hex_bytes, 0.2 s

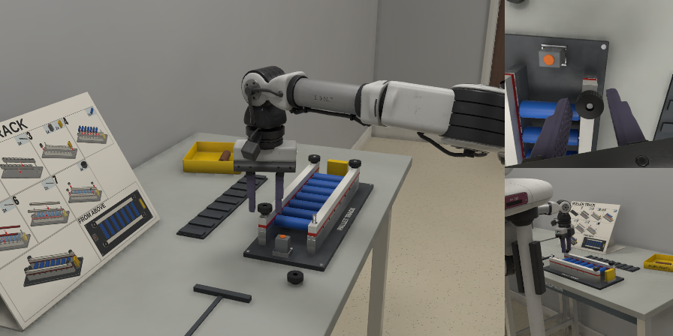R 21 447 1041, 0 100 0, -100 0 9, 37. Base. Camera 1354, 0 34 94, 100 1 0

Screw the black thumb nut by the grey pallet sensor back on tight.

8067FF7FB8037FE3E2D2C800800800
